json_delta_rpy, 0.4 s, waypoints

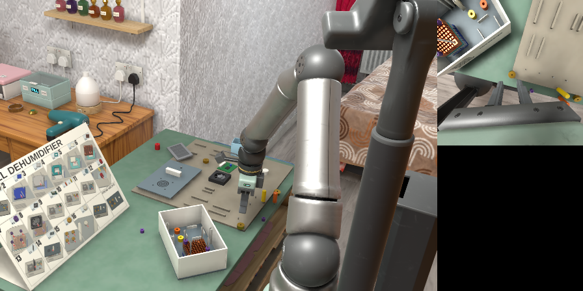R 328 -339 96, 5 4 -100, 35 -94 -2, 28. Base. Camera -114 744 921, 39 -79 -47, -88 -46 5

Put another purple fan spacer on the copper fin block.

{"arm": {"position": {"x": -37.1, "y": -85.5, "z": -34.6}, "rotation": {"roll": -2.2, "pitch": 2.9, "yaw": -5.4}}}
